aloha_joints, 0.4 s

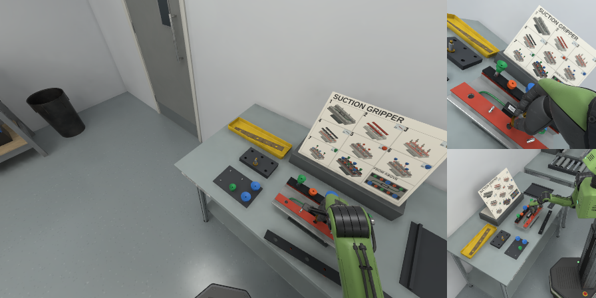R joints -5 20 127 -90 35, 425 -270 989, 0 0 -100, 89 -46 0, 6, tips 15 36 124, 23 55 126, 6 58 126, -10 43 58. Torso joints 844. Base. Camera 128 13 1598, 66 11 -74, 17 -99 0
[-0.092, 0.354, 2.224, -1.574, 0.607, 0.06, 0.015, 0.036, 0.124, 0.023, 0.055, 0.126, 0.006, 0.058, 0.126, -0.010, 0.043, 0.058, 0.844, 0.000, 0.000, 0.000]

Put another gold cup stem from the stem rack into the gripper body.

[-0.097, 0.347, 2.215, -1.556, 0.593, 0.00, 0.015, 0.043, 0.122, 0.023, 0.052, 0.124, 0.006, 0.053, 0.124, -0.010, 0.043, 0.058, 0.844, 0.000, 0.000, 0.000]
